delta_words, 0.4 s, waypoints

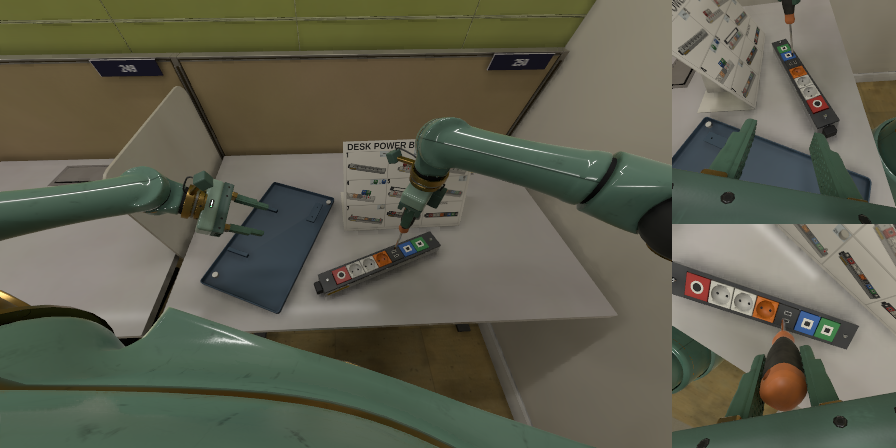R 179 437 333, 1 100 1, 58 -1 81, 33. L -179 425 318, 81 57 12, -7 30 -95, 55. Base. Head 16 54. Camera 1424, 0 81 58, 100 0 0

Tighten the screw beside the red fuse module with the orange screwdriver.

R left 37 up 2 near 15 ccw 34 close 10 L tipaway 0 B500500500
